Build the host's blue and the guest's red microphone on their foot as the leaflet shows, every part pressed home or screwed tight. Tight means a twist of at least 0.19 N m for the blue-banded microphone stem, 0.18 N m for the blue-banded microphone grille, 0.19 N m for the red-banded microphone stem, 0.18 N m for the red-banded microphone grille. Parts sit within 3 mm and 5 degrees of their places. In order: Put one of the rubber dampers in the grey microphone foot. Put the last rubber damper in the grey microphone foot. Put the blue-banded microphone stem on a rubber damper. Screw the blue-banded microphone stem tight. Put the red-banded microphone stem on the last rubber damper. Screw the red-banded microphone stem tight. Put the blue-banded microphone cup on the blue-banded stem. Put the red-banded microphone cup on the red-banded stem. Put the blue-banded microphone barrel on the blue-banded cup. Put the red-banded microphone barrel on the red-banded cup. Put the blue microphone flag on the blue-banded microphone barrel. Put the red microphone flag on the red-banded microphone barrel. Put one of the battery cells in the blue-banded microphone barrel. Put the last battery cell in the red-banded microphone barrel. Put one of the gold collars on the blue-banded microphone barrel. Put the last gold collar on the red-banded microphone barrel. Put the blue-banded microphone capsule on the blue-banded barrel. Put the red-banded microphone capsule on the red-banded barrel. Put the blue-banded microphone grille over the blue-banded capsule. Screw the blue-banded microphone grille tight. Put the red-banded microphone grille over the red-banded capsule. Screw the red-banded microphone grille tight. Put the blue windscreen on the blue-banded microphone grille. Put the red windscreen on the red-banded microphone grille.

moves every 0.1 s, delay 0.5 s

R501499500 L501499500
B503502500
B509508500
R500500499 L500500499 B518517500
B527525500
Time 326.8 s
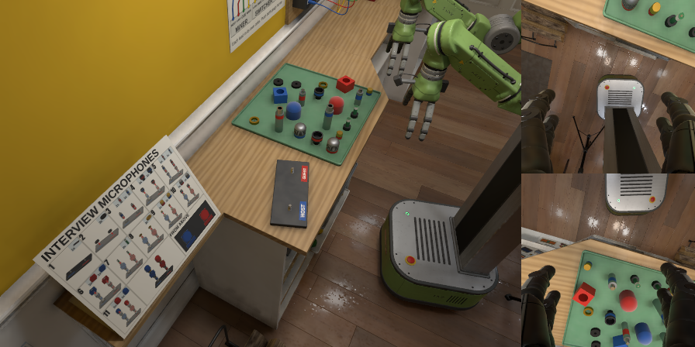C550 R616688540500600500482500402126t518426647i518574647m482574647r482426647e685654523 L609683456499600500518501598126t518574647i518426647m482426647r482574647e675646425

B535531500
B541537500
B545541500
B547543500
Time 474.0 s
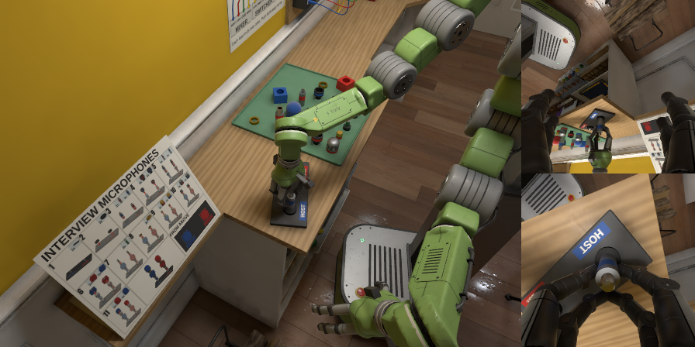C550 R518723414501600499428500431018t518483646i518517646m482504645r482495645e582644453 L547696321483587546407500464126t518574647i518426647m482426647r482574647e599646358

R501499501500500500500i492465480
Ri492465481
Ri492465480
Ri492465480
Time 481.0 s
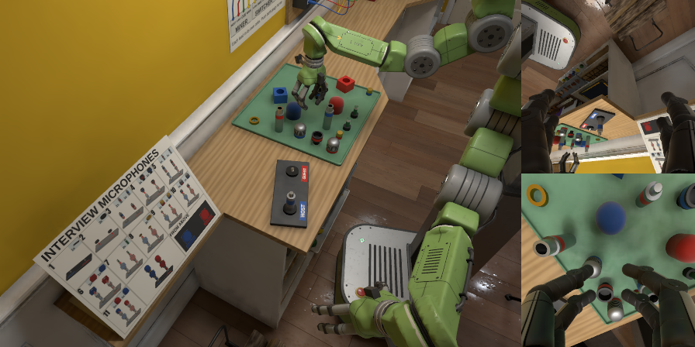C550 R539706508499600500579500561034t518475646i518525646m482525646r482476646e614652489 L547696321483587546407500464126t518574647i518426647m482426647r482574647e599646358

R507500529500480500500
R506500528500481500500
R505503526501481500500
R505507523501482500500
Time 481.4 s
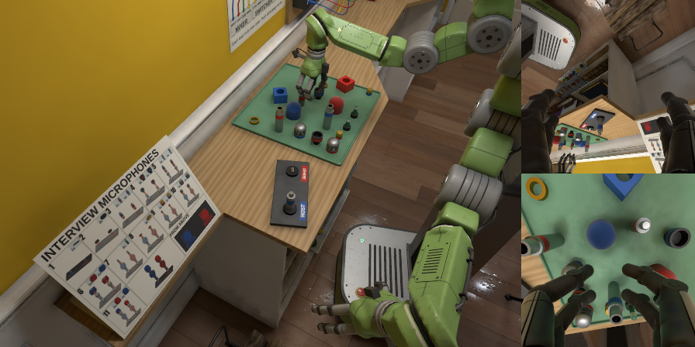C550 R542706520499600500558500581034t518475646i518525646m482525646r482476646e614650492 L547696321483587546407500464126t518574647i518426647m482426647r482574647e599646358

R504511517501484501500
R503513511501485501500
R503514506500487500500
R501512504500490500500
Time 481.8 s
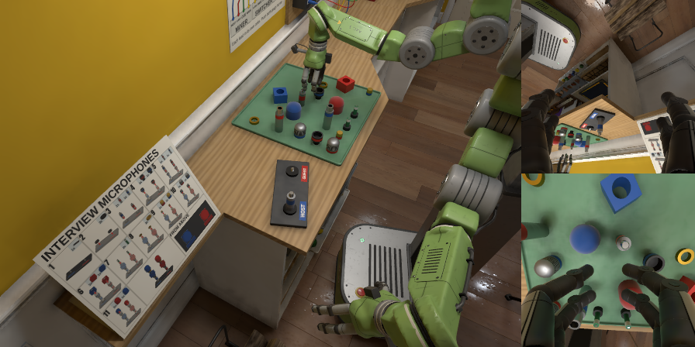C550 R544707532499600500532500595034t518475646i518525646m482525646r482476646e612649496 L547696321483587546407500464126t518574647i518426647m482426647r482574647e599646358

R501510502501492500500
R501508501501493500500
R501506501500495501500
R501503501
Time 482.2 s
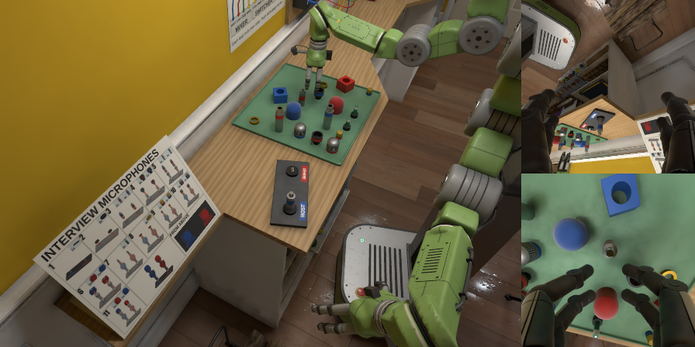C550 R545712539499600500508500600034t518475646i518525646m482525646r482476646e611649498 L547696321483587546407500464126t518574647i518426647m482426647r482574647e599646358

R501501501500499500500
R501500500
hold
hold
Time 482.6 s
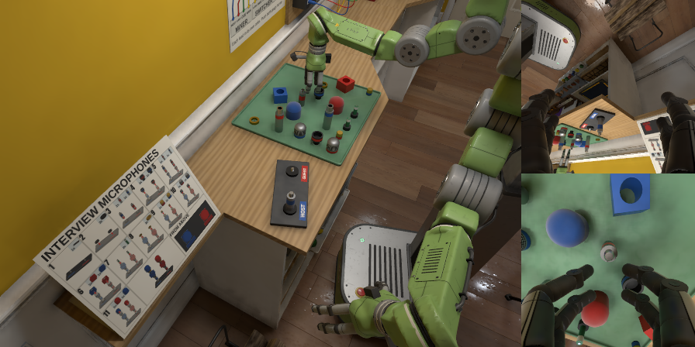C550 R545716539499600501496499600034t518475646i518525646m482525646r482476646e611650498 L547696321483587546407500464126t518574647i518426647m482426647r482574647e599646358

R497500501
R494502502t500504499i500494499m500495499r500505499
R493505502500499500500t500501500i500499500m500499500r500500501
R494509502t500504499i500495499m500495499r500505499
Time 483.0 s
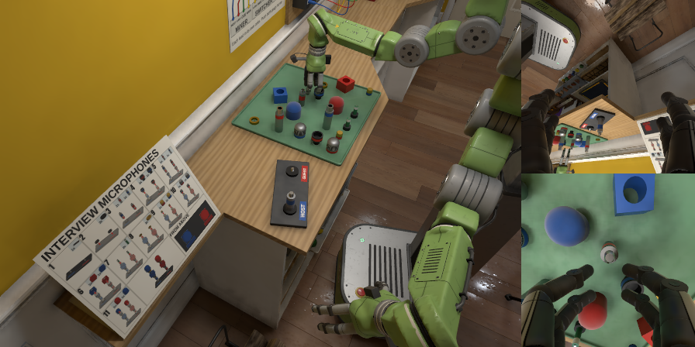C550 R545717540499600500495500600034t518475646i518525646m482525646r482476646e611650498 L547696321483587546407500464126t518574647i518426647m482426647r482574647e599646358

R496511502500499500500t500499501i500501501m500502501r500498501
R500513500
R501512500500499500500
R501510501t500499500i500501500m500501500
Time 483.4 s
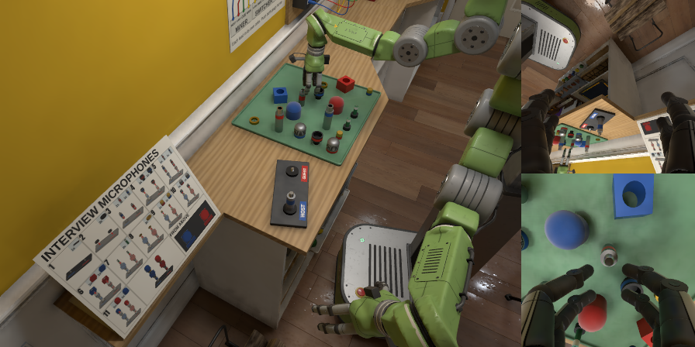C550 R543718540499600500495500600030t518477646i518523646m482523646r482477646e609650499 L547696321483587546407500464126t518574647i518426647m482426647r482574647e599646358

R501508501
R502506500
hold
R501501500500499500500
